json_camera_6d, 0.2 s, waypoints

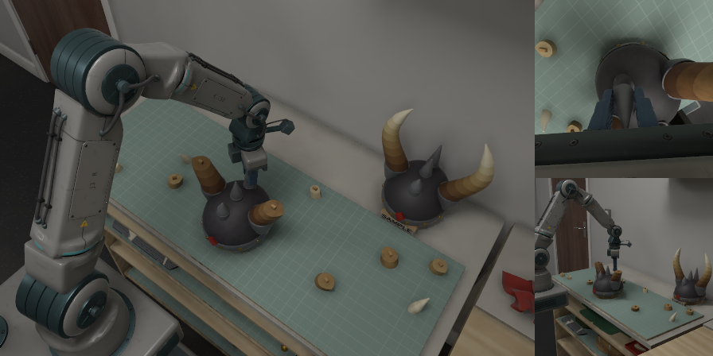R -42 -8 1095, -1 60 80, 35 75 -56, 25. Base. Camera 1042, 2 -60 -80
{"arm": {"position": [-0.042, -0.008, 1.095], "rotation": [0.938, -0.268, 0.221, 0.347, 0.750, -0.563], "gripper": 0.025}, "base": [0.000, 0.000, 0.000]}

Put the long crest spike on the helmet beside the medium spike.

{"arm": {"position": [-0.044, -0.005, 1.098], "rotation": [0.938, -0.266, 0.221, 0.345, 0.748, -0.567], "gripper": 0.013}, "base": [0.000, 0.000, 0.000]}
